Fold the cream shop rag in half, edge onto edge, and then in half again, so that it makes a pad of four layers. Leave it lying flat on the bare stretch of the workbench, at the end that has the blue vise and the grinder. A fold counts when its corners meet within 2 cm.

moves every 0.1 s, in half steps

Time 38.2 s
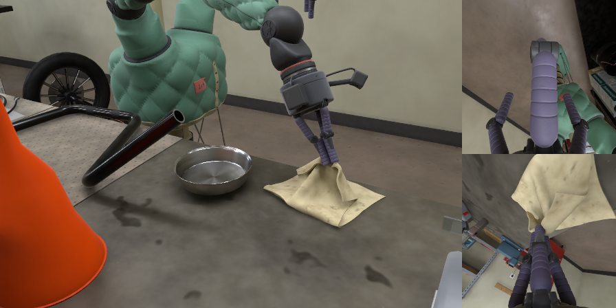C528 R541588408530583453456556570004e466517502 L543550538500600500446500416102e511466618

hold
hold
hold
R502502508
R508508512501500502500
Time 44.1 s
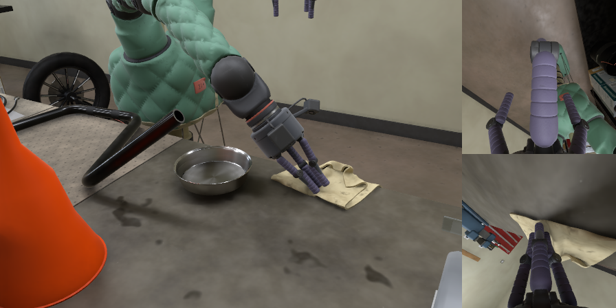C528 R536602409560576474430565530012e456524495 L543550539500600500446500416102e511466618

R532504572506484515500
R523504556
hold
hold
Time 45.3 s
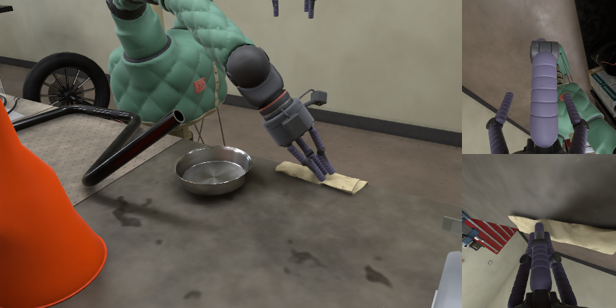C528 R541602420556581481424559526012e458519497 L543550539500600500446500416102e511466618

R471504467502514501500
R458504450503522503500
R453504445503528503500
R456504450501534504500
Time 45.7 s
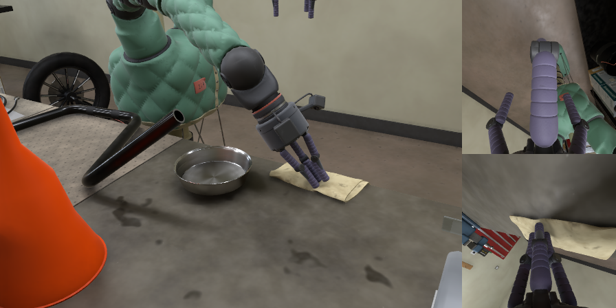C528 R537602414554581477425558532012e457523496 L543550539500600500446500416102e511466618

R461502459501540504500
R470504469501544504500
R477502478501546504500
R480502483501548504500
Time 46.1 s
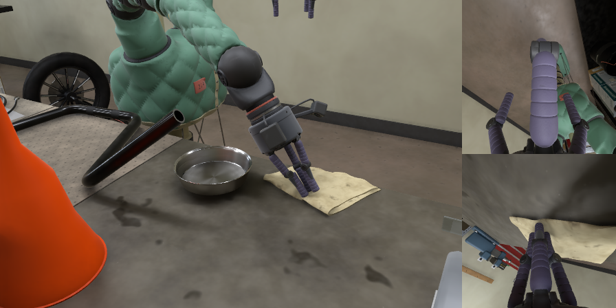C528 R531602406545582466435557551012e457523496 L543550539500600500446500416102e511466618

R483502486503548503500
R485504490503548503500
R486504494503548503500
R487502500503548503500
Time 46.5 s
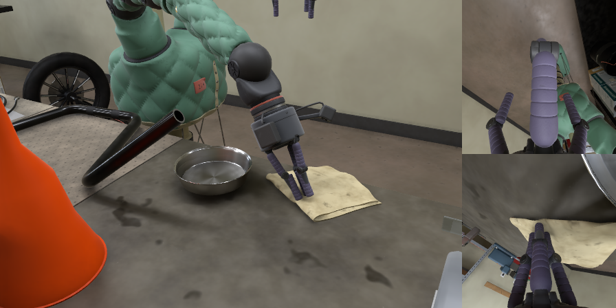C528 R528602403533584456450555567012e459522497 L543550539500600500446500416102e511466618

R488502503503548503500
R492504509503548503500
R496504516503548503500e534516511
R499504525502548501500e533510513
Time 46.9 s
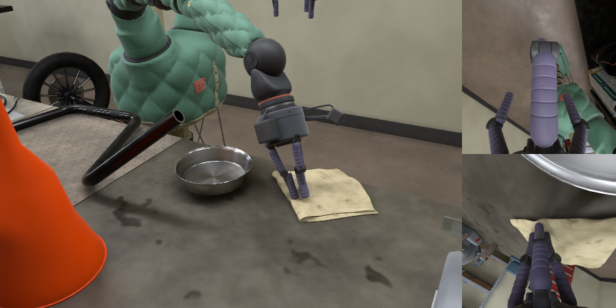C528 R527602403520585451469553579012e463523499 L543550538500600500446500416102e511466618

R501502533501548502500
R503502537501548502500
R503502537501546502500
R502492535502538501500
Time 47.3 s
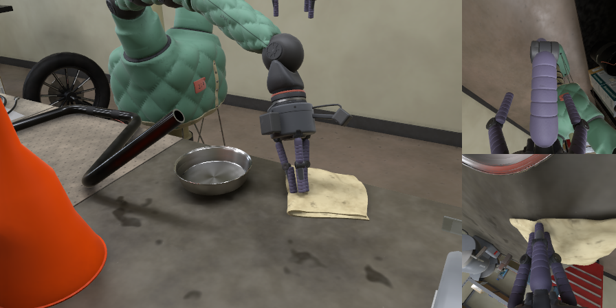C528 R528602408506585448491552585012e468522502 L543550539500600500446500416102e511466618

R500480529502526501503
R500462523501508502503
R501444518497492503504
R502446520492476509500
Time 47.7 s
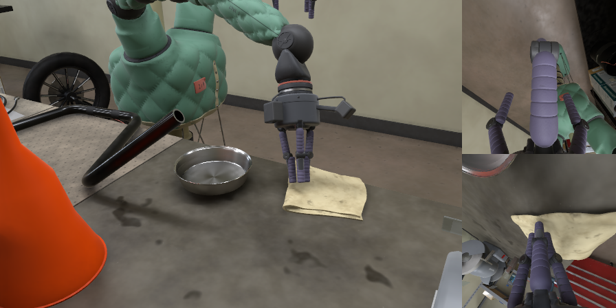C528 R528598411501585448498552585016e469518504 L543550538500600500446500416102e511466618

R504458528489468512504
R506474534486462515500
R506484536486460517500
R506488536484460517503
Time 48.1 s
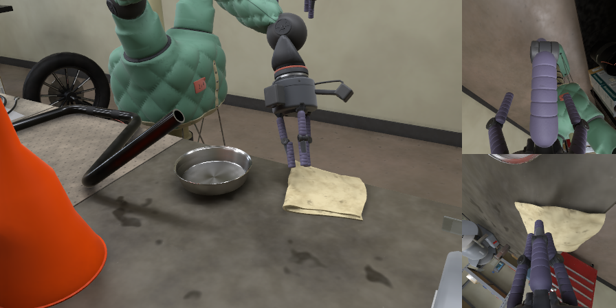C528 R529593416506581442477557579020e466508506 L543550539500600500446500416102e511466618

R506488536484460517506
R507488538482462518500
R508488539482462518503
R508490539482462518500
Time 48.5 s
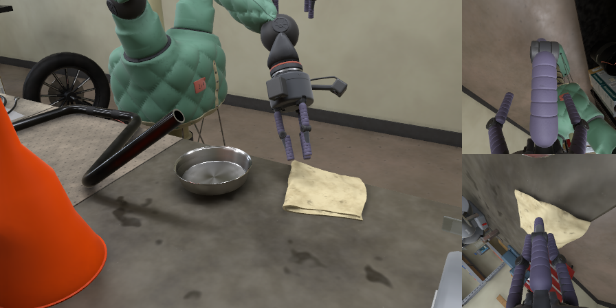C528 R530592421511576436455561565029e463502508 L543550538500600500446500416102e511466618

R508490539482462518503
R508490539480462518500
R508490539480462518503
R508490539480464518500
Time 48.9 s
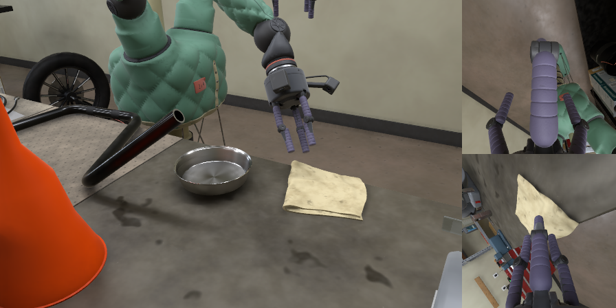C528 R531591428519570431436562546036e460497511 L543550538500600500446500416102e511466617

R508490539478464519504
R506492542478464519500e493490511
R506494542477466519503e496490507
R504500541474468518500e498500507
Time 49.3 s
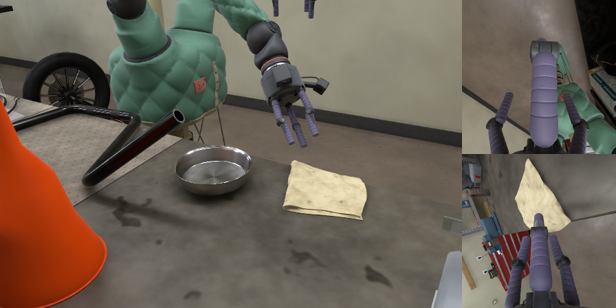C528 R532590434526564427422558523043e458495513 L543550539500600500446500416102e511466617

R503508537470472519504e501514510
R499524534468480518500e507540517
R496536528463488515503e511568524
R490548524460494514500e513592530
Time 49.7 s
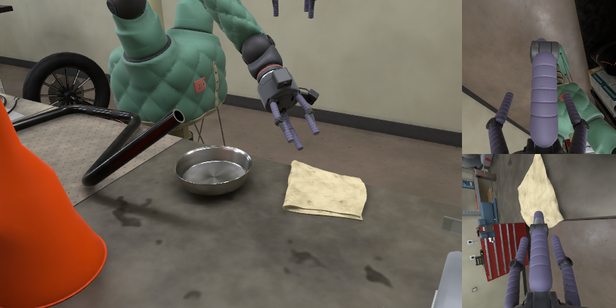C528 R532594439530553420415552502051e458499516 L543550538500600500446500416102e511466617

R488554522458498514500e516606533
R489542518468500512500e515584523
Re510552514
hold
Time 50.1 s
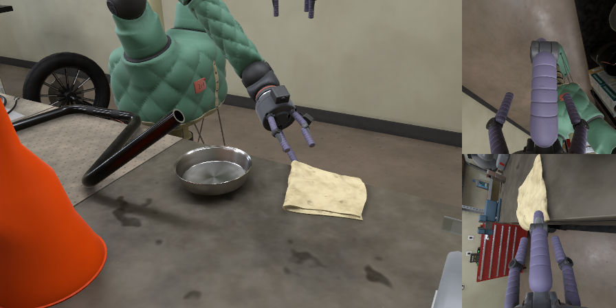C528 R531601442528538412412547492051e460512520 L543550538500600500446500416102e511466617

R497498505
hold
hold
R498498486
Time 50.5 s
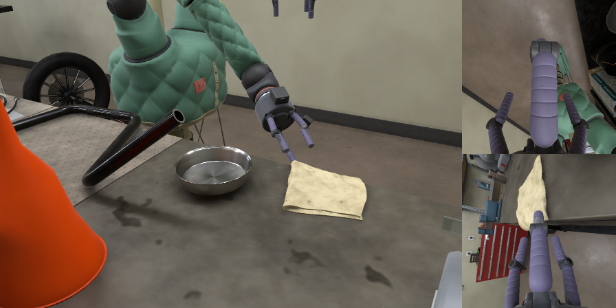C528 R530602442528538412412546492051e460513521 L543550538500600500446500416102e511466618

R498500471
R500500458
R505500459
R515500466
